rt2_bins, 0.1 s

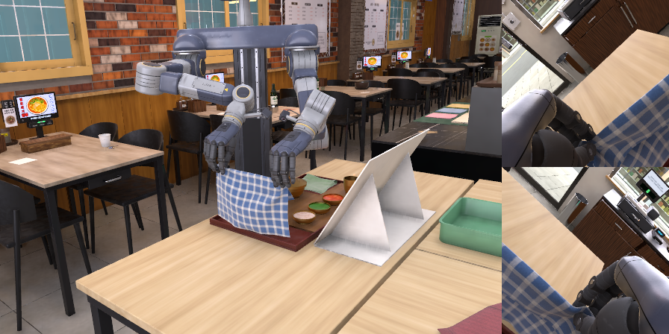R 533 -25 187, 15 -10 -98, 89 -41 17, 0, tips 16 43 122, 23 54 125, 4 51 124, -13 47 122, -27 49 109. L 646 149 186, 15 -9 -98, -74 65 -17, 0, tips 15 -46 122, 22 -56 127, 3 -52 125, -13 -47 122, -28 -49 109. Base. Camera 1720 194 547, -95 -11 -28, -10 99 -4

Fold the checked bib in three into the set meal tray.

0 127 130 125 128 128 128 255 128 128 128 128 128 128 128 128 128 128 128 128 128 128 128 127 130 125 128 128 128 255 128 128 128 128 128 128 128 128 128 128 128 128 128 128 128 128 128 128
